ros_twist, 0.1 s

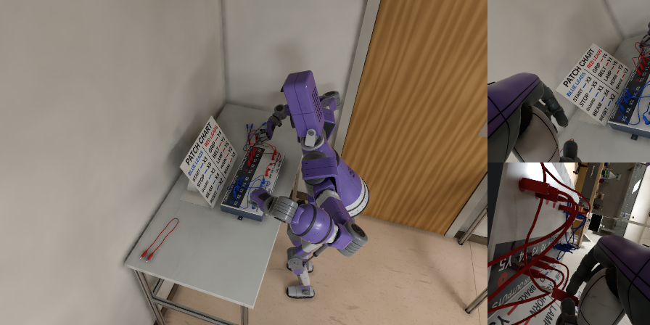R 345 -320 137, 88 26 -40, -28 96 0, 1, tips 18 34 107, 19 55 108, 7 45 64, -10 43 56. L 291 380 419, 16 -21 -96, -58 77 -26, 10, tips 17 -29 106, 18 -65 107, 6 -43 74, -10 -40 66. Base. Camera 273 1209 1466, 6 -71 -70, -100 -8 -1

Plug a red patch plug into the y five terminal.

right_twist: {linear: {x: 0.015, y: -0.009, z: -0.052}, angular: {x: 0.00, y: 0.00, z: 0.00}}
right_gripper: {position: 0.000}
right_thumb: {thumb_x: 0.000, thumb_y: 0.000, thumb_z: 0.000}
right_index: {index_x: 0.000, index_y: 0.000, index_z: 0.000}
right_middle: {middle_x: 0.000, middle_y: 0.000, middle_z: 0.000}
right_ring: {ring_x: 0.000, ring_y: 0.000, ring_z: 0.000}
left_twist: {linear: {x: 0.000, y: 0.000, z: 0.000}, angular: {x: 0.00, y: 0.00, z: 0.00}}
left_gripper: {position: 0.011}
left_thumb: {thumb_x: 0.000, thumb_y: 0.000, thumb_z: 0.000}
left_index: {index_x: 0.000, index_y: 0.000, index_z: 0.000}
left_middle: {middle_x: 0.000, middle_y: 0.000, middle_z: 0.000}
left_ring: {ring_x: 0.000, ring_y: 0.000, ring_z: 0.000}
cmd_vel: {linear: {x: 0.000, y: 0.000}, angular: {z: 0.00}}
